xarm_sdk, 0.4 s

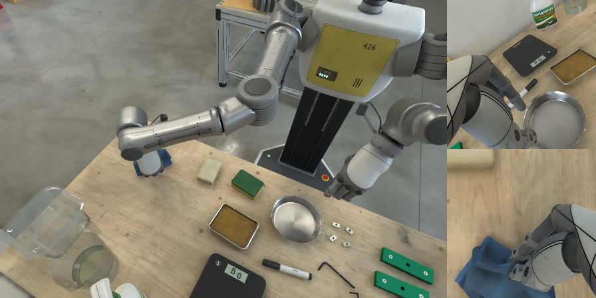R 628 -467 44, -35 -46 -82, 50 65 -57, 0, tips 17 42 135, 26 55 136, 7 56 135, -11 52 132. L 551 71 194, -3 -17 -98, -98 21 0, 17, tips 15 -28 134, 16 -74 136, 7 -47 80, -11 -43 71. Camera 948 -49 759, -54 -26 -80, -44 90 1
right.set_servo_cartesian([628.2, -467.5, 44.2, -145.1, 0.3, 142.4])
right.set_gripper_position(0)
right.move_thumb(17.1, 42.2, 134.9)
right.move_index(26.0, 55.4, 136.1)
right.move_middle(6.8, 55.7, 135.3)
right.move_ring(-11.2, 51.7, 131.6)
left.set_servo_cartesian([550.7, 70.9, 193.6, -179.8, -9.9, -102.4])
left.set_gripper_position(136)
left.move_thumb(14.8, -27.6, 134.2)
left.move_index(16.4, -73.7, 135.6)
left.move_middle(6.9, -46.9, 80.1)
left.move_ring(-11.0, -43.2, 71.5)

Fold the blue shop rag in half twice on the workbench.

right.set_servo_cartesian([611.3, -486.1, 75.7, -144.9, 3.0, 143.3])
right.move_thumb(22.1, 78.1, 116.9)
right.move_index(20.3, 35.5, 126.3)
right.move_middle(5.8, 45.4, 130.2)
right.move_ring(-11.2, 51.9, 131.4)
left.set_servo_cartesian([550.6, 71.0, 193.6, -179.8, -9.9, -102.4])
left.move_thumb(14.6, -27.9, 134.2)
left.move_index(16.3, -73.4, 135.6)
left.move_middle(6.8, -46.8, 80.1)
left.move_ring(-11.0, -43.2, 71.6)
